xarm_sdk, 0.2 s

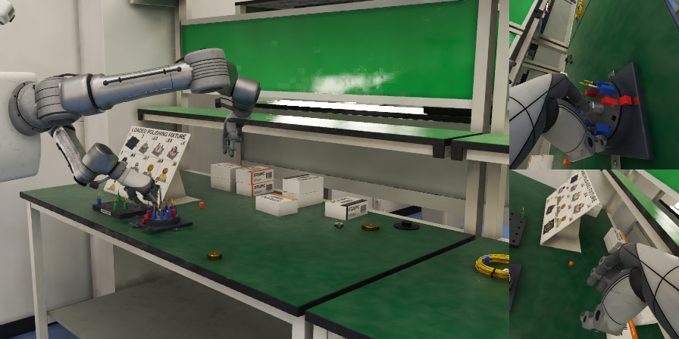R 661 -396 242, -5 8 -100, 75 66 2, 40, tips 14 23 134, 26 79 135, 7 79 135, -11 43 71. L 511 -173 56, 50 1 -87, -18 98 -9, 11, tips 15 -31 134, 16 -69 135, 7 -48 71, -11 -45 64. Base. Camera -944 -1372 515, 86 47 -18, 48 -88 0
right.set_servo_cartesian([660.8, -395.7, 242.0, 178.8, -5.3, 131.7])
right.set_gripper_position(326)
right.move_thumb(14.0, 22.7, 133.8)
right.move_index(25.9, 78.8, 135.4)
right.move_middle(6.8, 78.6, 134.9)
right.move_ring(-10.7, 43.4, 71.2)
left.set_servo_cartesian([511.4, -172.5, 55.7, -174.3, 29.4, -167.0])
left.set_gripper_position(93)
left.move_thumb(15.4, -31.1, 133.7)
left.move_index(16.5, -69.4, 134.9)
left.move_middle(7.2, -48.1, 70.8)
left.move_ring(-10.6, -44.7, 64.5)
base.move(0.0, 0.0, 0.0)

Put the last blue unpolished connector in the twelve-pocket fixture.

right.set_servo_cartesian([660.9, -395.7, 241.9, 178.9, -5.3, 131.7])
right.set_gripper_position(329)
right.move_thumb(14.2, 22.1, 133.3)
right.move_index(26.0, 78.5, 135.0)
right.move_middle(6.8, 78.3, 134.9)
right.move_ring(-10.7, 43.4, 71.0)
left.set_gripper_position(85)
left.move_thumb(15.7, -31.8, 133.5)
left.move_index(16.2, -70.5, 134.9)
left.move_middle(7.2, -47.1, 77.8)
left.move_ring(-10.6, -43.7, 70.5)
